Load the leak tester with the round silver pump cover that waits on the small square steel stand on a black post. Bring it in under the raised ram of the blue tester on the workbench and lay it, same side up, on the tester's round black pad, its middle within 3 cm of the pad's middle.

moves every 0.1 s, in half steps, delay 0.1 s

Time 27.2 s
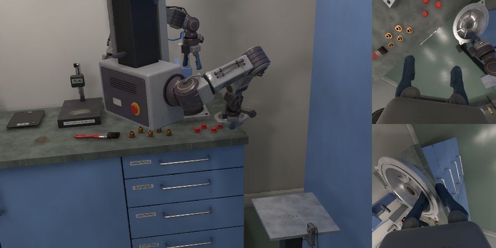C523 R539695701500587549501549413007e556604629 L498633722500600500570500429072e439563700

R502492499503500498500 B515557555
R502492499 B514552550
B513546545
B512540539
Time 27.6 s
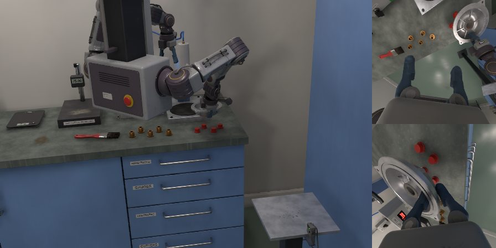C523 R516695735493588548515548414007e543604668 L471633750500600500581500441072e416563719

B510533533
B508526526
B505518518
B503511511
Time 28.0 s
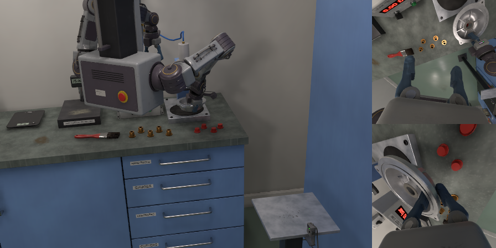C523 R500695752489588547523548416007e532604691 L455633763500600500586500449072e401563729

hold
hold
hold
R501492502506500503500
